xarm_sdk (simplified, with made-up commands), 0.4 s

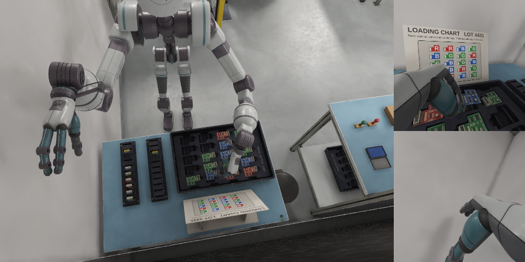R 930 -233 903, 81 0 -59, 59 -1 81, 119, tips 21 -14 152, 30 130 154, 6 130 154. L 783 275 107, 7 -59 -80, -99 -11 -1, 12, tips 22 -37 153, 23 -82 155, 9 -55 79. Base. Camera 1155 101 1582, -40 3 -92, 5 100 2
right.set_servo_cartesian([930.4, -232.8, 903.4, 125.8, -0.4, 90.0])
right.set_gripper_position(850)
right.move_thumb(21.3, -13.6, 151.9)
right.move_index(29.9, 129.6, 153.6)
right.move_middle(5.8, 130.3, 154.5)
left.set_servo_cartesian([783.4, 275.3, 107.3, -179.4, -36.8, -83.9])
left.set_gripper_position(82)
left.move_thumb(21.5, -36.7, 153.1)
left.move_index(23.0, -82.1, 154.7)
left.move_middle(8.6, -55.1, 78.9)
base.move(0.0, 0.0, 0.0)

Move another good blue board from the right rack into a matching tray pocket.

right.set_servo_cartesian([930.4, -233.5, 903.2, 125.8, -0.4, 90.0])
right.move_thumb(21.2, -13.5, 151.9)
right.move_index(30.0, 129.5, 153.6)
right.move_middle(5.7, 130.2, 154.5)
left.set_servo_cartesian([784.9, 286.7, 102.3, -179.4, -36.8, -83.4])
left.set_gripper_position(0)
left.move_thumb(23.5, -55.1, 148.1)
left.move_index(25.8, -63.5, 149.7)
left.move_middle(8.6, -55.1, 78.7)
base.move(0.0, -0.1, 0.0)
